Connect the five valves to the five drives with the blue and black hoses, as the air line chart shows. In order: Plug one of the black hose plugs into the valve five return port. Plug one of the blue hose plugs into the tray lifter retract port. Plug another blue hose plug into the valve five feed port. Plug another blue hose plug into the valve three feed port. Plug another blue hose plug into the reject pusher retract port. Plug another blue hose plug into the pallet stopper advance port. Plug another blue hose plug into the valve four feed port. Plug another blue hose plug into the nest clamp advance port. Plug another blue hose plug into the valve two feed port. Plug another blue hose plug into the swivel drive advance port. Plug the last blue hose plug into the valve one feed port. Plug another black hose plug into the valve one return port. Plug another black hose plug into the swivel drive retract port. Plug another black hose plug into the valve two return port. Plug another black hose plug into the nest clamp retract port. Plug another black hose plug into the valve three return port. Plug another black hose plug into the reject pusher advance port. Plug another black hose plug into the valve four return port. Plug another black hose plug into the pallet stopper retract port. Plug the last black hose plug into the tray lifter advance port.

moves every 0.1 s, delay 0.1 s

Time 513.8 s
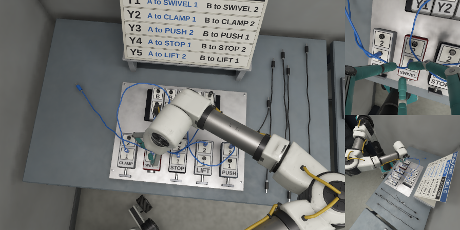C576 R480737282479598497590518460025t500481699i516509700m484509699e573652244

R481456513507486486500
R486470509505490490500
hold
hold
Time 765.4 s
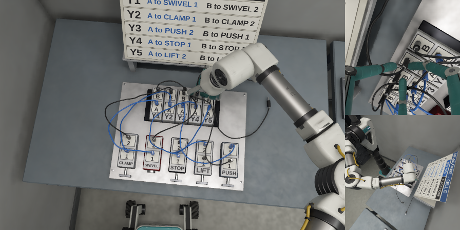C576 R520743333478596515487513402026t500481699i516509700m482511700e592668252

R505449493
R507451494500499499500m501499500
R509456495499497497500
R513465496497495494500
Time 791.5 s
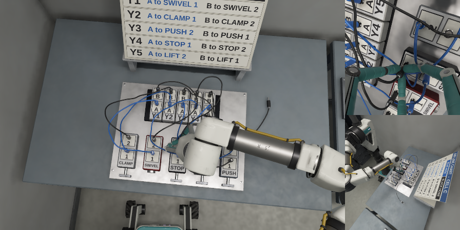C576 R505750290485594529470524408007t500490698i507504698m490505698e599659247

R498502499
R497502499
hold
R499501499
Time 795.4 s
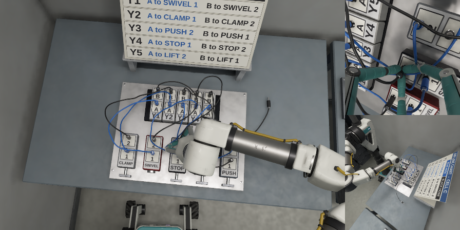C576 R505754290485595529470523408005t500491697i506503697m489504698e598661247

Rt500515494i479488490m524488490
Rt500516494i478487489m525487489
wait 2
R498497499t500514495i480489491m523488490
R498498499t500506498i491495496m512494495
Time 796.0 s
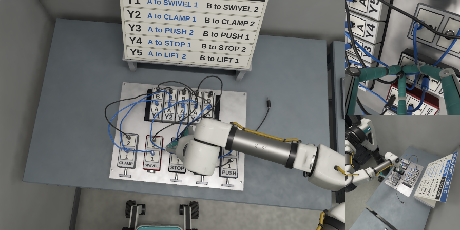C576 R505754290485595529470523408006t500491697i506504698m489505698e599661247

Rt500494501i505503501m499501500
R499496499t500491502i509505502m495504501
R499491499t500491502i509505501m494504501
R500487499t500496501
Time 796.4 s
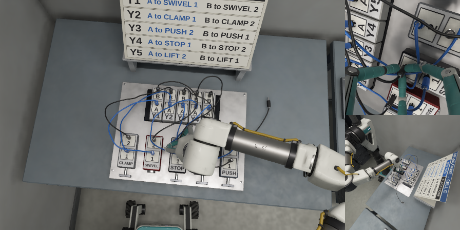C576 R505754290485594529470523408015t500485699i511506699m488507699e598660247

R500482499t500499500
R500477499t500499500e505488495
R501467499
R502459500
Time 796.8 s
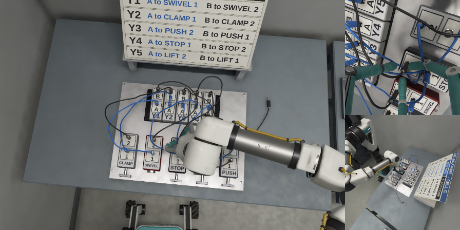C576 R505748290485594529470523408025t500481700i517510699m483510699e599658247

R506454500
R509454501499499500500
R512457502499497499500e512482485
R513461503498494497500
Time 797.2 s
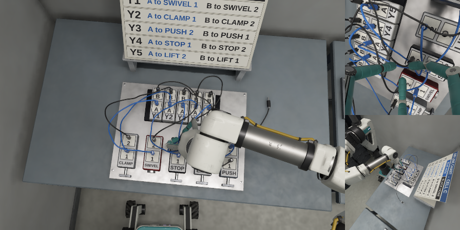C576 R507734290485595529470523408026t500480700i517510699m483510700e602652243

R515468505497491496500
R517474506496488495500
R519477507496486494500
R520477507496485493500
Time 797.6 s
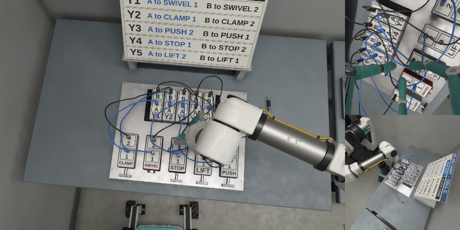C576 R513723292486596525479522405026t500480700i517510699m483510700e604647240

R519479506496487494500
R517481505496488495500
R513486503497491496500
R510489502498493496500
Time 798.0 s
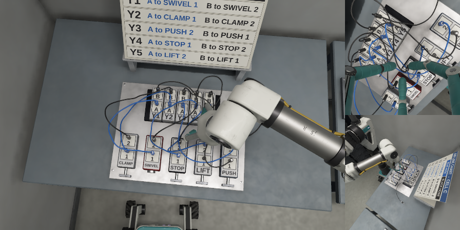C576 R520716294489598518496518402026t500480700i517510699m483510700e605644238

R505493501
hold
R499498499500499500500
hold
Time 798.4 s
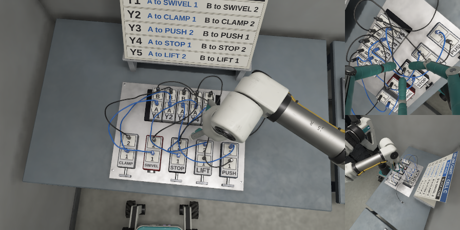C576 R523713294491598515503516401026t500480700i517510699m483510700e605643238

R499499499
hold
R501500500500499499500
R505500501499496498500
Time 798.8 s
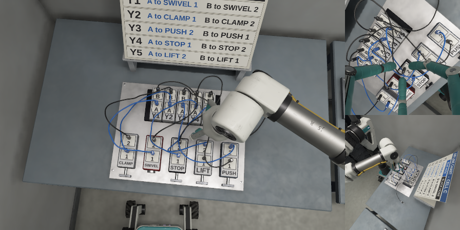C576 R523713294491598515504516401026t500480700i517510699m483510700e606643238

R511501503498491496500
R518501506497487494500
R522501508497484493500
R524502509496483492500
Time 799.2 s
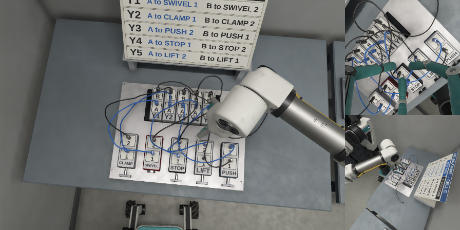C576 R528714296494599512515513402026t500480700i517510699m483510700e606644238

R524503508496482492500
R524503508496482492500
R524503508497482492500
R524502508497482492500
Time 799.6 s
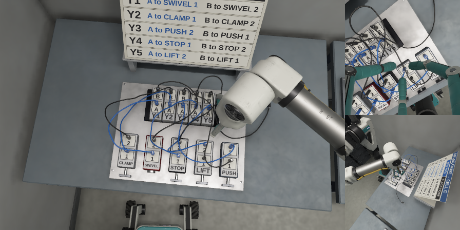C576 R537715299501600507536506407026t500480700i517510699m483510700e605644238

R524502508497482492500
R524502508496482492500
R523503508497483492500
R522504508498483492500
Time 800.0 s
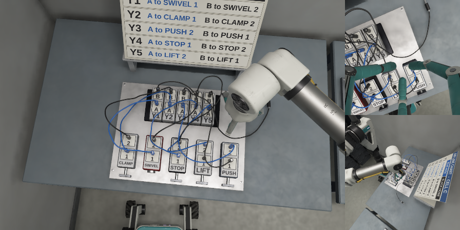C576 R546717302509600504555498417026t500480700i517510699m483510700e605644239

R521507508500482492500
R521510509502482492500e504500495
R520513508504482493500
R520514508505482493500
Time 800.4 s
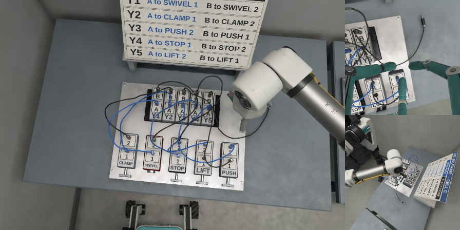C576 R554720305517598506571492430026t500480700i517510699m483510700e605644239

R520515508505482493500
R519516508505482492500
R520516509505483492500
R521515509505483493500
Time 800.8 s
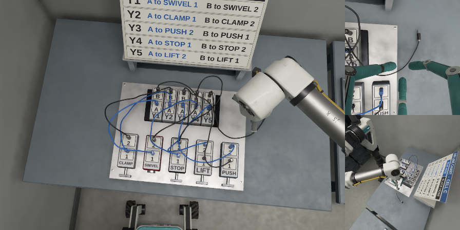C576 R562725309522596516584489446026t500480700i517510699m483510700e608645236

R521515508505482493500
R521514508506482493500
R520515508506482493500
R520516509505482493500
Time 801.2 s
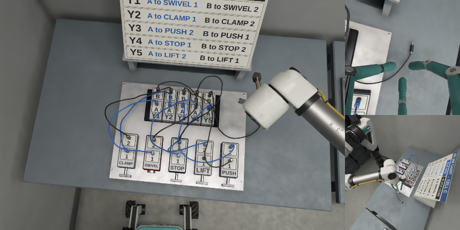C576 R569731313526593527592485464026t500480700i517510699m483510700e611647231

R521517509505482493500
R521516509505482493500e511506483
R520517508506482493500
R518520507507483493500
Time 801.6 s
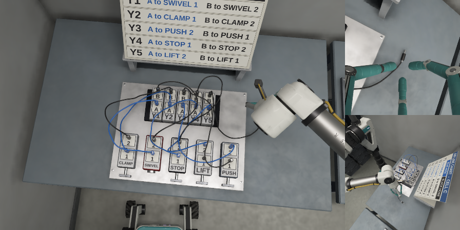C576 R577736317526589537596479483026t500480700i517510699m483510700e615650226

R516527506508483494500
R515532506510484495500
R513535505510484496500
R512536506511484496500
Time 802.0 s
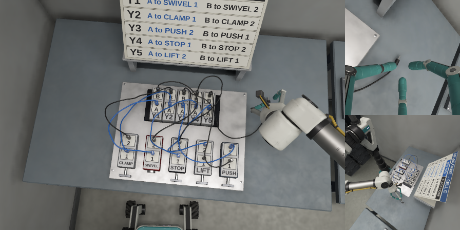C576 R583746321524583551596473500026t500480700i517510699m483510700e618654220

R512535506511484496500
R510533505510485496500
R509527503508488497500
R506521502506491498500
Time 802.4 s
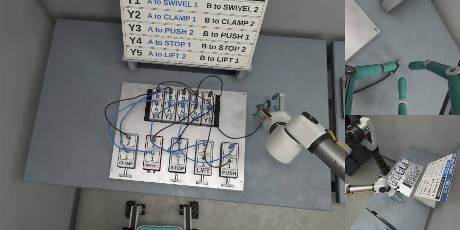C576 R587757324517575564594468514026t500480700i517510699m483510700e621659215

R503514501504494499500
hold
R500502499
hold
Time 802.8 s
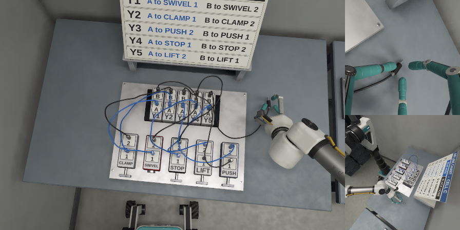C576 R588762325513572568592466519026t500480700i517510699m483510700e621661213

hold
hold
R498503502e498499506
R498507505t500501500m501500500
R498510507t500505498i495497498m506497498
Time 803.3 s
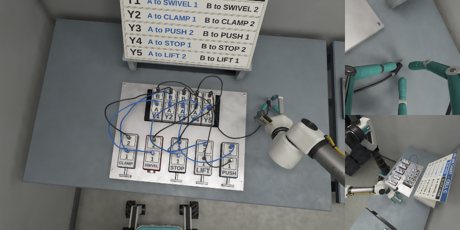C576 R588763325513572568592466519026t500480700i517510699m483510700e621661214

R498509506t500502500i499499500m502499500
R499508502t500502499i497499499m503498499
R499505500t500503499i496498499m504498499
R499503499t500502501i498499501m501499501
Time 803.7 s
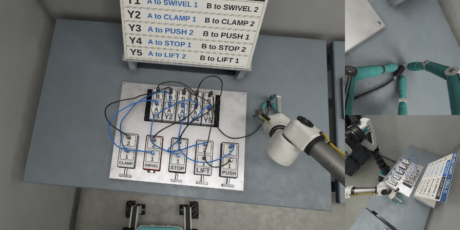C576 R588767327513572568592466518018t500484698i514508698m487508699e619662217

R499503498t500501501i498499500m502499500
Rt500501500i498499499m504497498
Rt500503499i495497498m507495497
Rm506496498
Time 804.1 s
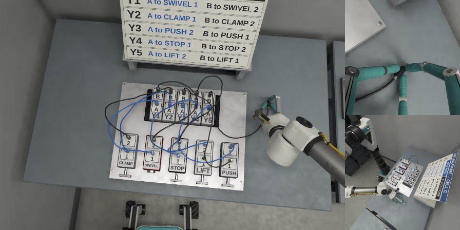C576 R587767328513572568592466518011t500488698i510506698m490507698e619663217

hold
Rm504495499
hold
hold
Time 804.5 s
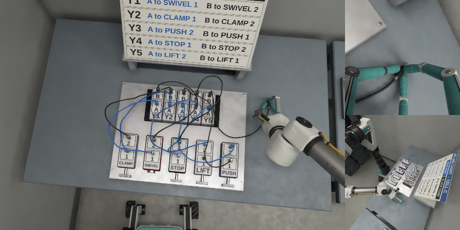C576 R587767327513572568592466519008t500488698i508504697m491507699e619663217

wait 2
R500500498
R500498498
R500494498m504494498
R500489498500501499500
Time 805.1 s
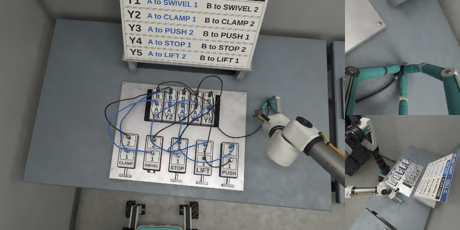C576 R588767327513572568592466518008t500488698i507504697m491507699e619663217

R500484498500503500500t500502500i501501501m501495499
R501480497499507500500m501496499
R504474497497512501500
R505470496496516501500t500503499
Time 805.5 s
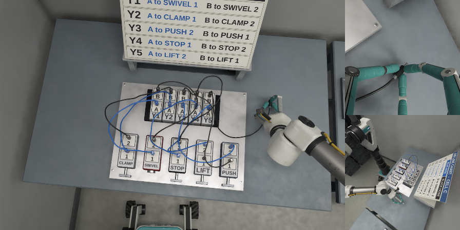C576 R588763327515572567593466516010t500487699i508505698m490506699e620661216

R505472496496518501500
R503477495497519501500t500504499i499499500m503496499
R502483493498520501500e493494514
R500486493498520501500
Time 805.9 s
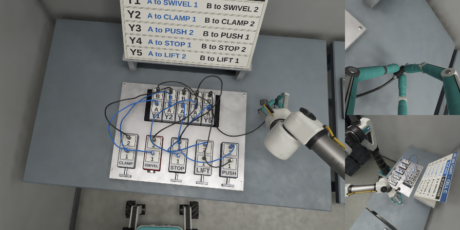C576 R591755325527575560595468499010t500487699i508505698m490506699e619659218

R500488492499520501500
R500490492499520500500
R501490492499520500500
R501489492499520500500
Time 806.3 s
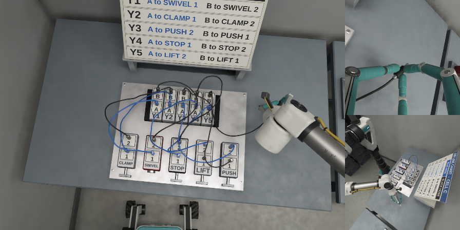C576 R592751322539577551592469477009t500487699i507504698m490506699e617657223

R501489492499521501500
R500489493499521501500
R501489493499520501500
R501490493499520501500e490497516
